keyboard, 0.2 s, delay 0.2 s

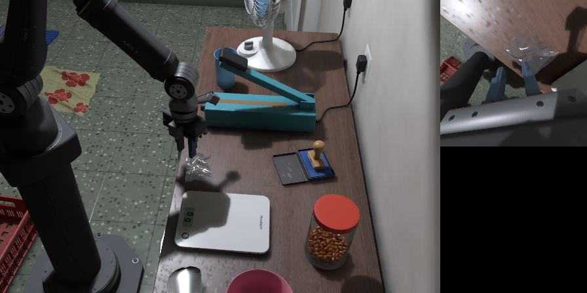R -85 884 895, 0 100 0, 78 0 -62, 31. Camera 1759, 0 70 72, 100 0 0

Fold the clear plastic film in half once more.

> a1 f3 w4 q13 x18
